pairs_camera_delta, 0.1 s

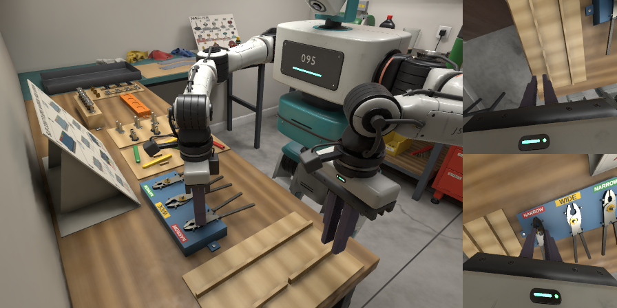R -72 142 655, 0 85 53, -12 -52 84, 21. L 187 160 519, 0 85 53, -47 -47 75, 15. Base. Camera 521, 1 -85 -53

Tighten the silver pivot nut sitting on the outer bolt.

R: position x=+0 y=+1 z=+0 rotation rx=+0.2 ry=-22.2 rz=-13.7 | L: position x=+0 y=+0 z=+0 | base forward=+0 left=+0 turn_left=+0.0
